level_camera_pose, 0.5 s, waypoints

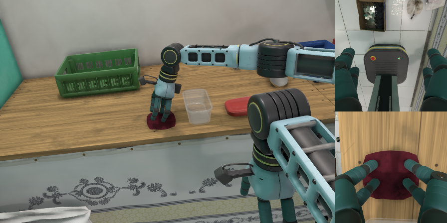R -83 551 886, -33 94 -5, -11 1 99, 42, tips 19 -29 131, 19 29 131, -19 29 131, -19 -29 131. L 137 461 361, 0 100 0, -7 0 100, 112, tips 19 66 131, 19 -66 131, -19 -66 131, -19 66 131. Camera 581, -5 52 85, 100 9 0
R479638472467594495489501599042t500500500i500500500m500500500r500500500 L534615340500600500493500600112t500500500i500500500m500500500r500500500

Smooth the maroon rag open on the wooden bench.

R479641473467594495489501599018t500511497i500482495m500482495r500518495
